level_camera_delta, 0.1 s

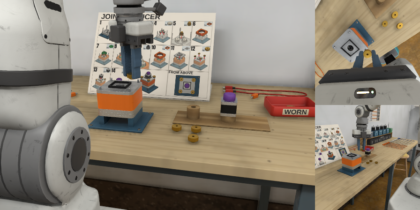R -64 183 713, 0 100 0, 67 0 -74, 23. Base. Camera 334, 0 35 94, 100 1 0

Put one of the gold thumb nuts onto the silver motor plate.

R494506502500481500495
